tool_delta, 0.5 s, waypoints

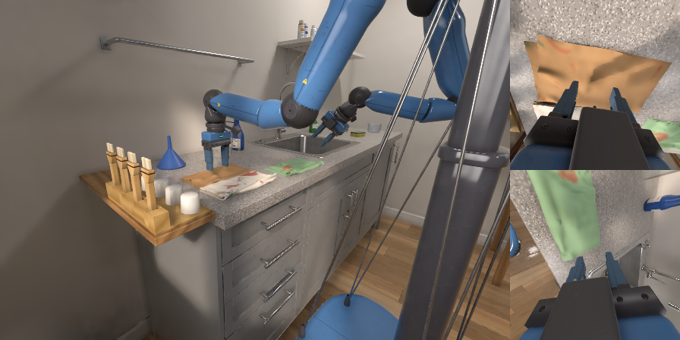R 271 181 992, -48 77 43, -57 -64 51, 40. L -133 249 831, 1 100 -1, 67 0 75, 60. Base. Camera 1199, 0 31 95, 100 -1 0

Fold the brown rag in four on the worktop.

R501499500 L500500516500500500504 B500500500
